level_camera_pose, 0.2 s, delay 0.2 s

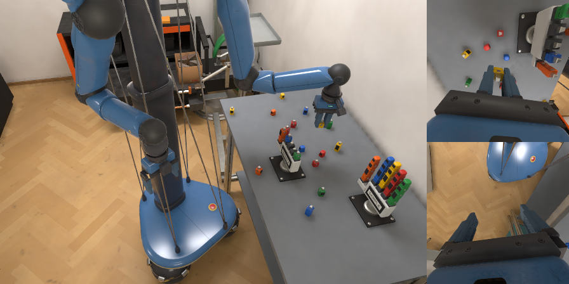R -163 806 604, 0 100 0, 73 0 68, 94. L 427 798 878, 0 100 0, -100 0 3, 21. Base. Camera 1770, 1 72 70, 100 -1 0
R459702401500600500573500568094 L607700470500600500400500503021 B500500500

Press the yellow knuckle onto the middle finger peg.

L596699462500600500400500493000
